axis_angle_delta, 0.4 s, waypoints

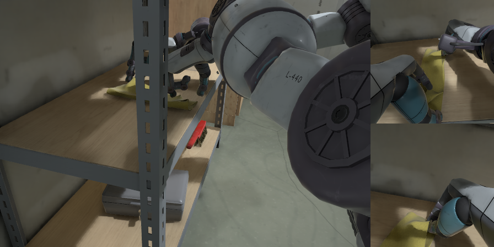R 728 -235 485, 40 37 -84, 92 -16 37, 0, tips 19 47 154, 26 63 155, 9 56 79. L 542 -182 488, 0 -41 -91, -97 -23 10, 34, tips 21 -21 153, 21 -95 155, 9 -55 92. Camera 359 517 757, 22 -86 -45, -96 -27 4

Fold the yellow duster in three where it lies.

right position: 0.0 0.0 0.1; rotation: 0.97 0.18 0.13 0.7; thumb: 0.4 2.1 -0.7; index: 0.3 -1.8 -0.7; middle: 0.0 0.0 0.0
left position: 0.2 0.1 -1.0; rotation: -0.33 0.81 0.48 0.1; gripper: 3.4; thumb: 0.0 -0.1 0.0; index: 0.0 0.0 -0.1; middle: 0.0 0.0 0.0
